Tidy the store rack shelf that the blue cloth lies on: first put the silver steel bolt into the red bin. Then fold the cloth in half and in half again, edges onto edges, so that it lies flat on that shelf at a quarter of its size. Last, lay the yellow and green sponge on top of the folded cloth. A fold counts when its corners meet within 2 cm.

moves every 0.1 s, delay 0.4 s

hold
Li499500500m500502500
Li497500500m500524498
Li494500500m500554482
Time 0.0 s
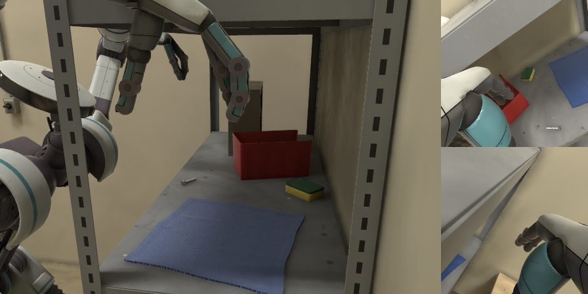C516 R489519363500600500598500483119t521486652i530630654m506630655e363515346 L455525526500600500402500518119t521514652i530370654m506370654e390510633

Li493500499m502567454
Lm503549448
Lm502522462
hold
Lm500502492
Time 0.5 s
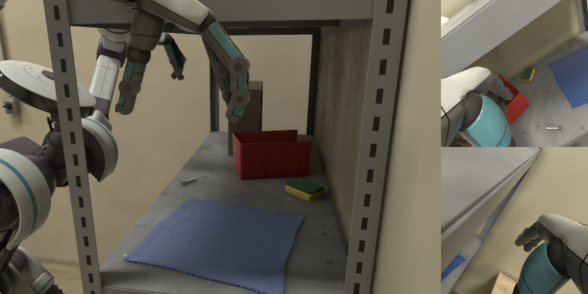C516 R489519363500600500598500483119t521486652i530630654m506630655e363515346 L455525526500600500402500518102t521514652i526371653m506411645e390510633

Li499501500m500500494
L500507499500502500500t500497501i499504500
L499518498500504500500t500493501i500507500
L500530498499507500500t500490501i500507499
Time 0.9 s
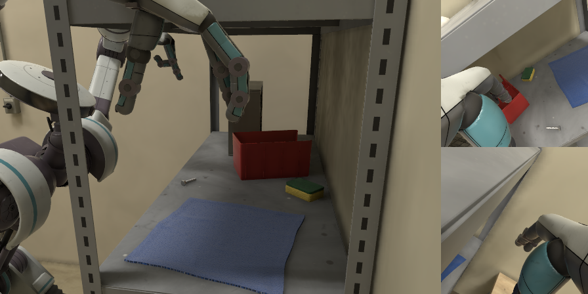C516 R489519363500600500598500483119t521486652i530630654m506630655e363515346 L455525526500600500402500518083t521514652i522375654m508446598e390510633

L501540497498509501500t500489501i500507499
L504547496498511502500t500490500i500507499
L507551496499512503500t500490500i500508500
L512551495498513504500t500489500i500510496
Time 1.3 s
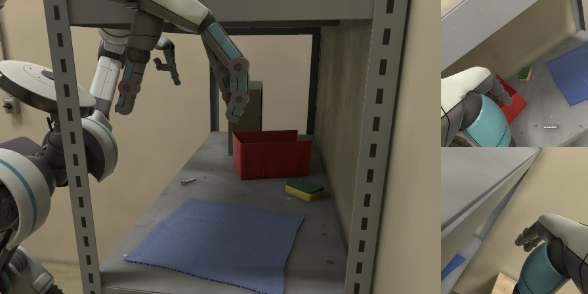C516 R488519363500600500598500483119t521486652i530630654m506630655e363515346 L455530526500600500402500522074t522509653i521383656m508446593e391512634

L518550494498512506500t500490499i501511491
L524548494497512507500t500490493i502510485e533523508
L530546494496511507500t501490487i502509485e534523507
L531546494494511505500t502490483i502509490e531527508
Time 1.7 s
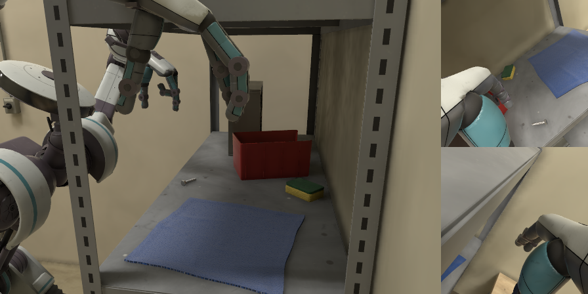C516 R488519363500600500598500483119t521486652i530630654m506630655e363515346 L456550524496600499407497537056t522496653i522392655m508446593e398521641

L528546495492510503500i502509496
L522547496491509500500t501494492i501508499
L516547497491507498500t500492496
L511543498493505498500t500490498
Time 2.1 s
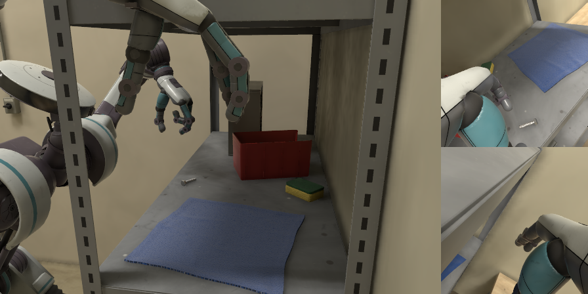C516 R489519363500600500598500483119t521486652i530630654m506630655e363515346 L467570521486599496416490553035t523482644i524407638m508446593e411530645

L507537499495503498500t500500501i500503499
L504529499497502499500t501494498i502510496m500500497
L501521499t501500500i500500499m501500500
L501512500t500497499i500498500m500500501
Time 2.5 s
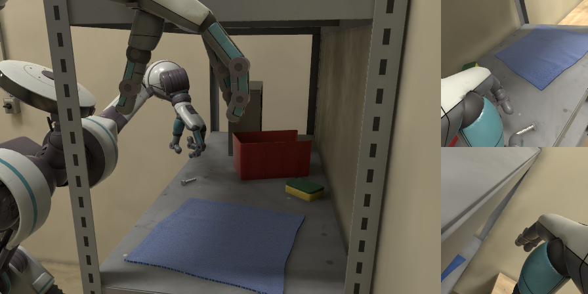C516 R489519363500600500598500483119t521486652i530630654m506630655e363515346 L475590519484598486423496564021t524473634i525416636m508446593e420544649

L501505500500500499500i499495502m500500502
L500501500t500499500
hold
hold
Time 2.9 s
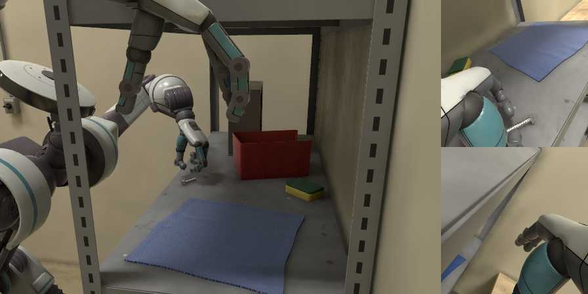C516 R489519363500600500598500483119t521486652i530630654m506630655e363515346 L476601518484597483425499566014t525468633i526420634m509446591e422553652

L500503498
L499507496
L498510495
L499511495
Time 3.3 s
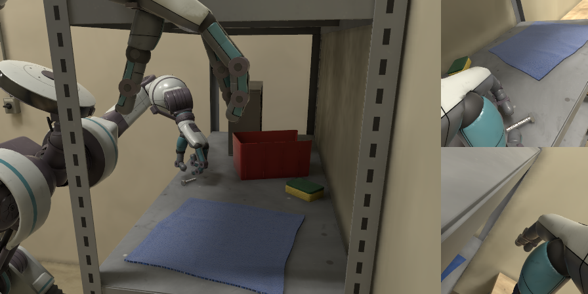C516 R489519363500600500598500483119t521486652i530630654m506630655e363515346 L476602518485597483425500566015t524467633i526417635m508446593e422553652

L500509496
L501505498
hold
hold
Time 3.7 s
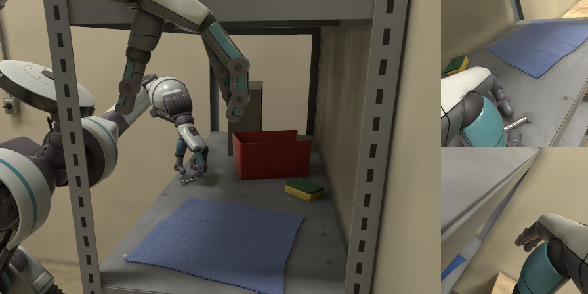C516 R489519363500600500598500483119t521486652i530630654m506630655e363515346 L476605517485597483425500566015t524467633i526417635m508446593e423552651

hold
L501501500
L501502500
L501502500
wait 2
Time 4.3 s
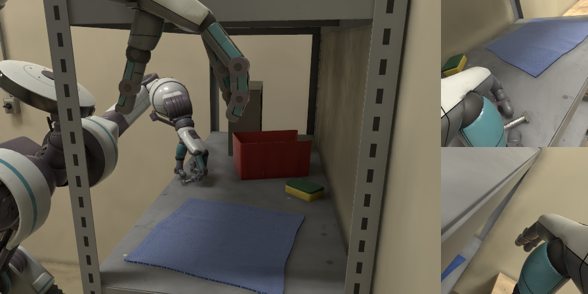C516 R488519363500600500598500483119t521486652i530630654m506630655e363515346 L476607516485597483425500566015t524467633i526417635m508446593e424551651

hold
L500501500
L501502500
L501502500
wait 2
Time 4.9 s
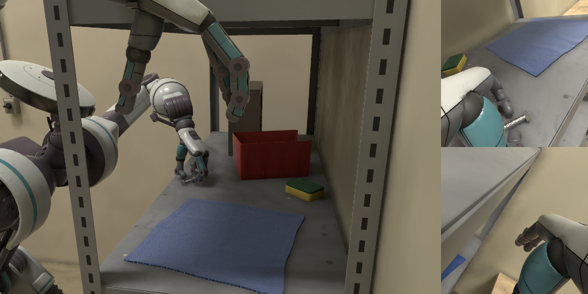C516 R489519363500600500598500483119t521486652i530630654m506630655e363515346 L476608516485597483425500566015t524467633i526417635m508446593e424551651

hold
L500501500
L501502500
L501502500
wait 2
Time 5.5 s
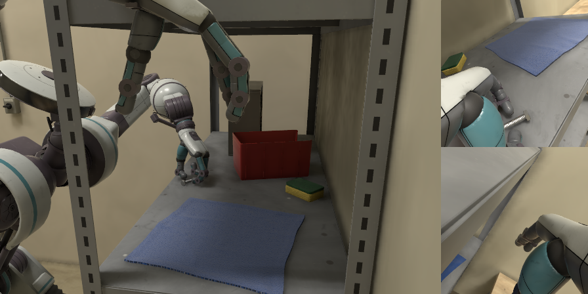C516 R489519363500600500598500483119t521486652i530630654m506630655e363515346 L477608516485597483425500566015t524467633i526417635m508446593e424551651

hold
L501501499
L501502499
hold
hold
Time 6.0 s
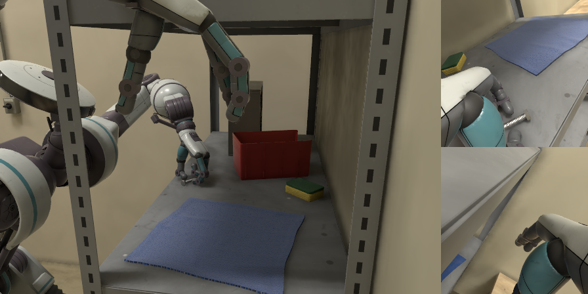C516 R489519363500600500598500483119t521486652i530630654m506630655e363515346 L477609516485597483425500566015t524467633i526417635m508446593e424551650

hold
L499500499497499502500
L499500498492498506500
L499502499491498507500
L500504500493499506500
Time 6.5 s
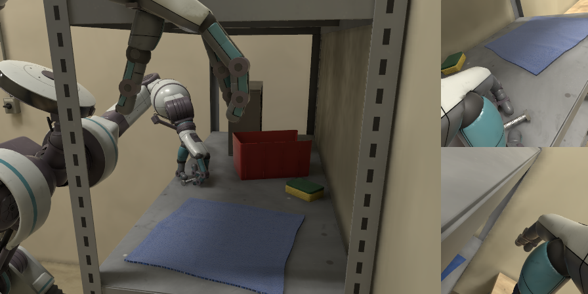C516 R489519363500600500598500483119t521486652i530630654m506630655e363515346 L477609516485597483425500566015t524467633i526417635m508446593e425551650

L500505500495500504500
L500505500498500502500t499500501
hold
L500504500i500499501
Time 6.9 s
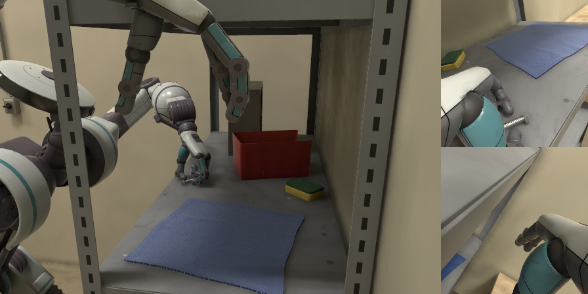C516 R488519363500600500598500483119t521486652i530630654m506630655e363515346 L477609515479595475424500565015t524467633i526417635m508446593e424557652

hold
L501503501
Lt498501502
Li499499501
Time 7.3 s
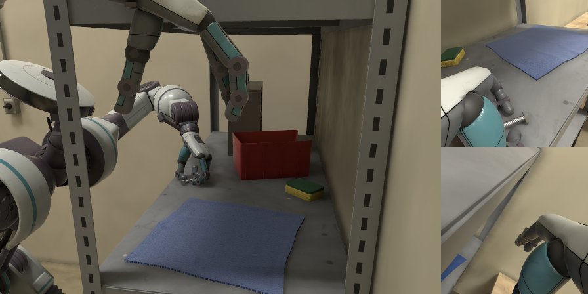C516 R488519363500600500598500483119t521486652i530630654m506630655e363515346 L476610515476593471423500564014t525467632i526417635m508446593e424560653

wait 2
Lt498499500i500502500
Lt499496500i501505500
hold
Li501505500
Li500505500
Li500505500
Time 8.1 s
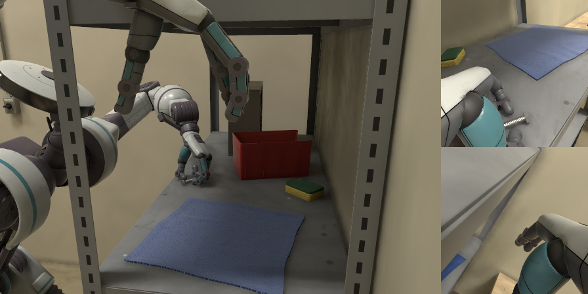C516 R488519363500600500598500483119t521486652i530630654m506630655e363515346 L477610515476593471423500564014t525466633i526418635m508446593e423560653

Lt498498500i500505500
Lt499497500i501505500
Lt499496500i501505500
Lt499496501i501505500
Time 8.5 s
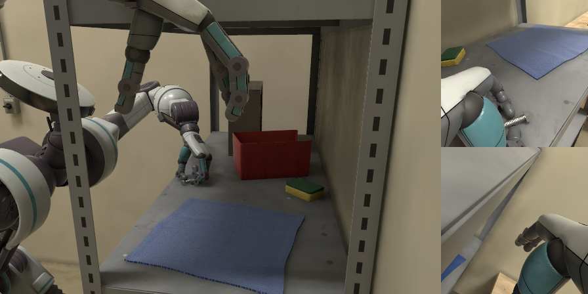C516 R488519363500600500598500483119t521486652i530630654m506630655e363515346 L477610515476593471423500564007t525463633i527424635m508446593e423560653

Lt499496501i500505500
Lt499496501i500504500
Lt499499500i500501499
Lt500496498i501504497m500500497
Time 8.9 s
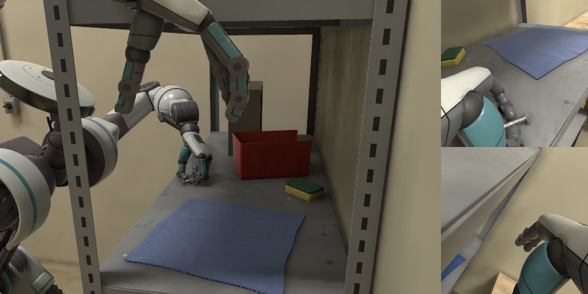C516 R488519363500600500598500483119t521486652i530630654m506630655e363515346 L477610515476593471423500564002t525460632i528430635m508446593e423560653

Lt500493497i502507495m500501496
Lt500492497i502508496
Lt500491497i501508496m500500496
Lm500500496
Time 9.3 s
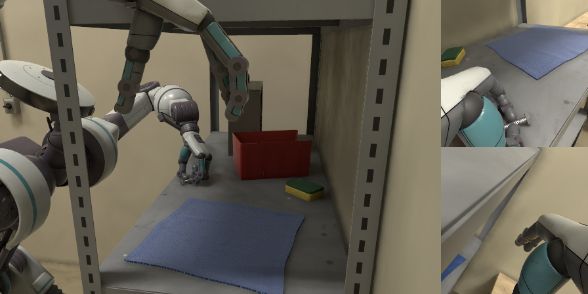C516 R488519363500600500598500483119t521486652i530630654m506630655e363515346 L477610515476593471423500564000t525459633i527433635m508446593e423560654

L500501500m500500496
L500499500m500500496
L500496500m500500496
L500491500t501493497i501506497m500500496
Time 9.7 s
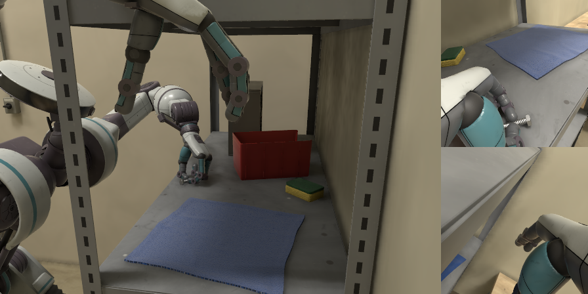C516 R488519363500600500598500483119t521486652i530630654m506630655e363515346 L477610515476593471423500564000t525458632i528435634m508446588e423560653

L500486500t501496499i501504499m500500496
L500482500t501497499i500503499m500499497
L500481500
L500488500m500498499
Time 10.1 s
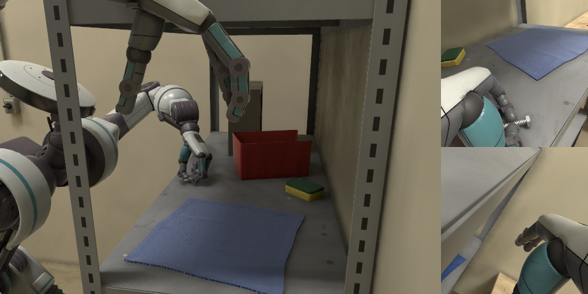C516 R489519363500600500598500483119t521486652i530630654m506630655e363515346 L477609515476593471423500564000t524457632i528434634m509446582e423560654

hold
hold
hold
R499499499 L500499500
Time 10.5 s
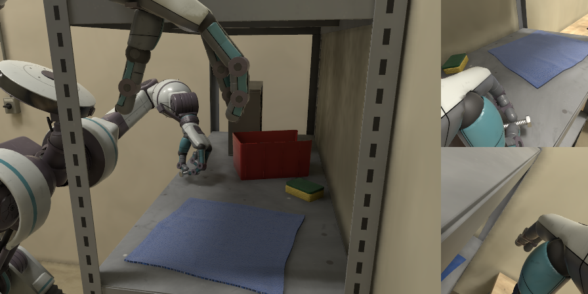C516 R488519363500600500598500483119t521486652i530630654m506630655e363515346 L477601515476593471423500564000t524458633i528434635m509445579e422557653

R497496493504499501500t500503501i500497501m500496500 L501493501
R494492486508497501500t500507501i500493501m500493500 L503486504
R491489478512496502500t500510501i500490501m500490500 L507481508501498499500
R488487473514495502500t500511500i500490500m500489500 L511479512501496499500
R487485471516494503500t500510500i500490500m500489500 L514478516501494499500
R486486472518494504500t500510500i500490500m500489500 L516479520501492500500
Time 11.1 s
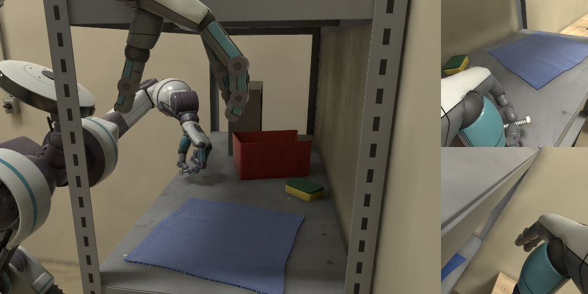C516 R488518362500600502599501483119t521487652i530629654m506630654e363516346 L477600516476593471423500564000t524458633i528434635m509444578e422557653

R487490474518494505500t500511500i500489500m500489500 L519481522501491499500
R488495476517493505500t500512500i500490500m500489500 L520482521501490499500t502495498i501504498
R489504481517491505500t500512500i500490500m500489500 L521483520501489499500t502494498i501505498
R491514489516490504500t500511500i500490500m500489500 L522484520501488498500t501493497i501506497
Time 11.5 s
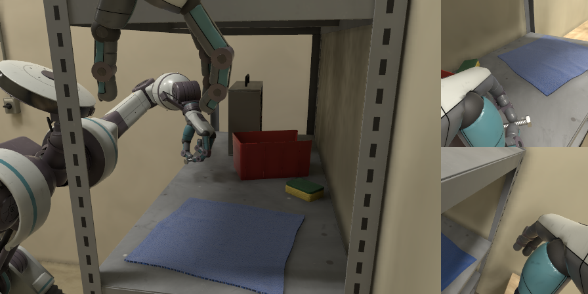C516 R483513353496598522599506491095t522500653i530616655m506616654e365521342 L481592520479593471420501560000t524458633i528434635m509444578e420558654

R495529504512490502500t500510500i500489500m500489500 L522486519501488498500t501492496i501507496
R498542519508489500500t500509500i500489500m500490500 L521486518501488498500
R500547530504490498500t500507500i500495500m500495500 L521487516501489497500t501491495i502508495
R502546534502492497500t500502500i500496500m500497500 L522488515501489497500t501491496
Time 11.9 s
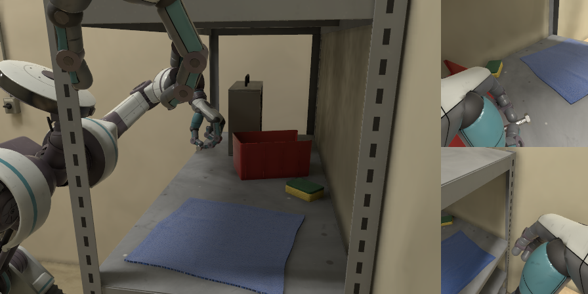C516 R477510344487588545599512505069t521513653i530603655m506603655e370525339 L490584529484594469412501548000t525457633i528434635m509444579e417560655

R504544536500494495500t500502500 L522489513501488497500e501493498
R504544537499494495500t500503499i500495499m500497499 L523489511501488497500t501492496i501507496
R504544538499495494500t500501500i500500499m500499500 L523490509502489496500t501491496i501508495
R503543539500495494500t500501500i500501500 L523491507502489496500
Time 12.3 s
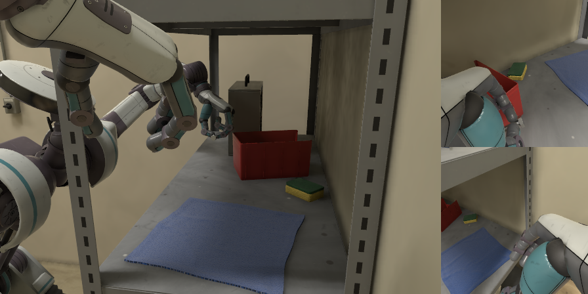C516 R475525350479582553597511521045t521525653i530590655m506590655e368538332 L499578537492594467405503532000t525457633i528434635m509444579e416559656

R501543539501495494500 L522492506502489496500
R500542539502495494500 L522492504502489496500
R498542540503495494500 L523492503502489495500
R495541540505495495500 L523493502502488495500
